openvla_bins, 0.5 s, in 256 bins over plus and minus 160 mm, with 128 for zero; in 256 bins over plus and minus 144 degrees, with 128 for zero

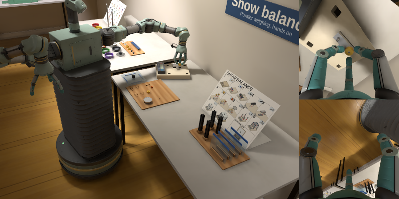R -519 -61 1326, -2 82 58, 77 -35 53, 142, tips 0 -82 147, 71 41 147, -71 41 147. L 245 -300 2094, -6 86 51, 14 -50 86, 29, tips 0 23 146, 19 -11 146, -20 -12 146. Base. Camera 1029, 2 -82 -58

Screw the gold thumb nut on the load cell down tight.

128 128 128 128 128 128 255 128 128 128 128 128 128 128 128 128 128 129 128 131 84 102 53 128 128 128 128 128 128 128 128 128 128 128 128
